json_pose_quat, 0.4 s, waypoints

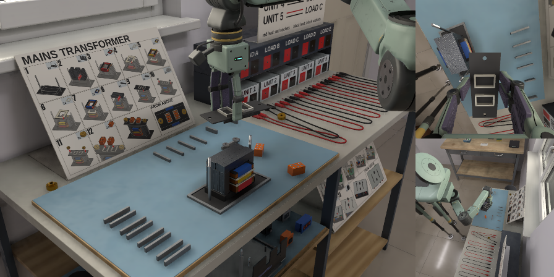R 583 43 162, -2 -3 -100, 90 -44 -1, 57. Base. Camera 128 784 512, 51 -74 -44, -82 -57 0
{"arm": {"position": [0.583, 0.043, 0.162], "rotation": [0.008, 0.849, 0.528, -0.018], "gripper": 0.057}, "base": [0.000, 0.000, 0.000]}

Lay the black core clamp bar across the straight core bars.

{"arm": {"position": [0.541, 0.125, 0.165], "rotation": [0.000, 0.765, 0.644, -0.001], "gripper": 0.048}}
